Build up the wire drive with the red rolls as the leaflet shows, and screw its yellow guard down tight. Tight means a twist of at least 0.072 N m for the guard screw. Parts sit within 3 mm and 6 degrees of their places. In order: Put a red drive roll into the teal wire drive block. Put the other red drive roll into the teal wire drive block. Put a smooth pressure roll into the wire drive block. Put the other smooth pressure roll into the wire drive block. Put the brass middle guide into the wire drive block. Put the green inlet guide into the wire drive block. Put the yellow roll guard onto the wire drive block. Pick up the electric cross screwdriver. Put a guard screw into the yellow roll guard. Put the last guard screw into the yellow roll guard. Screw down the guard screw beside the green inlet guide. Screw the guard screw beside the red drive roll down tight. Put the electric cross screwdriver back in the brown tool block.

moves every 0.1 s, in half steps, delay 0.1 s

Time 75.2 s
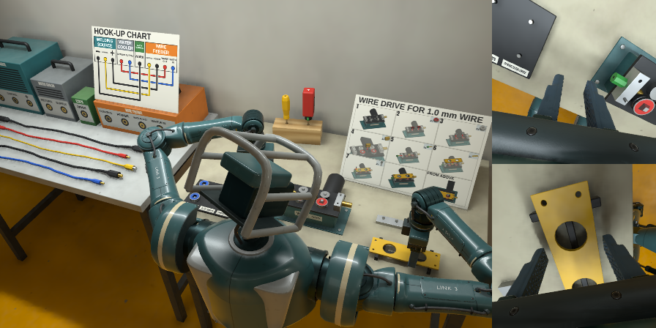C540 R602756444501600498459499409071e621702371 L494729508499600499599501483028e419684504

hold
hold
hold
hold
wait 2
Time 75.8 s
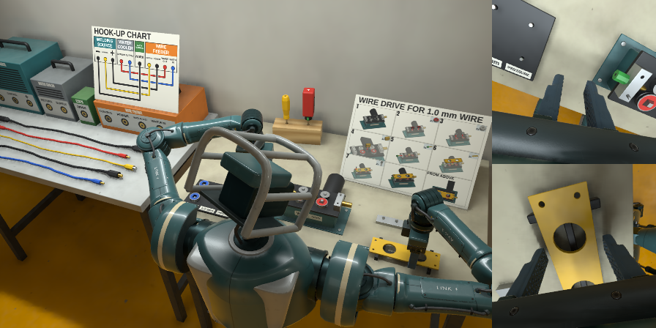C540 R602757444501600498459499409071e621702371 L493728508499600499598501480028e418684504

hold
hold
R500500502
R503498503500500500477e498492502
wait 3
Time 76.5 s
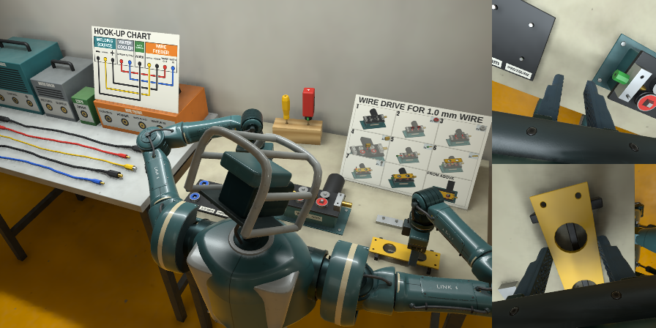C540 R602757444501600498459499409058e621701371 L493728508499600499598501480028e418684504

hold
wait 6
R500484500
R498464500
R495440505
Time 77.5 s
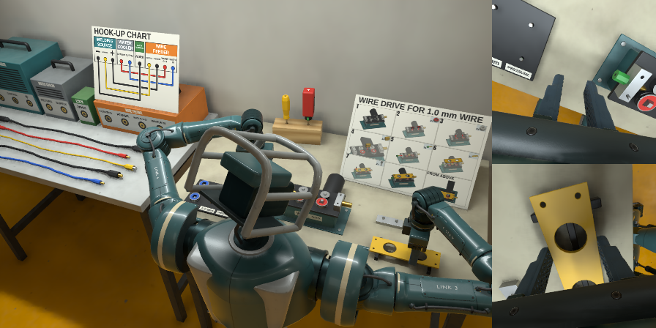C540 R602753444501600498459499409058e621701371 L493728508499600499598501480028e418684504

R490430512
R475430528
R462438541
R452444550e501454567 L500500500
